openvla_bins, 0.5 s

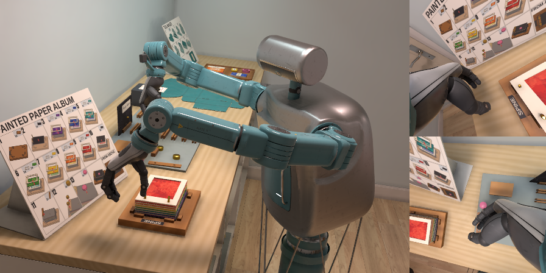R -151 -65 1666, 43 78 -45, -61 62 50, 20, tips 15 30 124, 21 64 125, 4 64 125. L -185 139 1271, 12 93 36, 99 -12 -3, 50, tips 15 -14 124, 21 -79 125, 4 -79 125. Base. Camera 717, 9 -93 -35

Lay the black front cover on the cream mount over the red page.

96 82 194 132 101 180 52 128 128 128 128 128 128 128 128 128 128 128 128 128 128 128 133 128 128 128 128 128 128 128 128 128 128 128 128
